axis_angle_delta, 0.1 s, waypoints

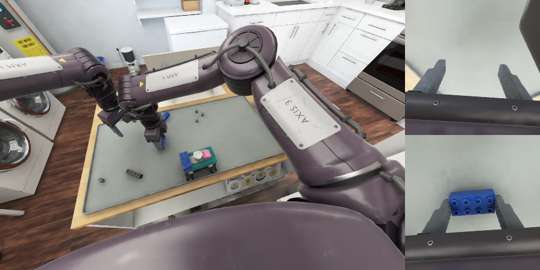R 489 99 37, 0 0 -100, 99 -16 0, 62. L 571 235 71, 0 0 -100, -83 56 0, 78. Base. Head -12 54. Camera 128 -12 540, 57 -13 -81, -21 -98 0

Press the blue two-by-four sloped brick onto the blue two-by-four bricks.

right position: -0.9 -0.7 3.7; rotation: 0.60 0.31 0.73 0.5; gripper: 5.2
left position: 1.7 -3.6 -0.2; rotation: -0.24 0.37 0.90 0.7
base: 0.0 0.0 0.0
head: -0.7 0.0
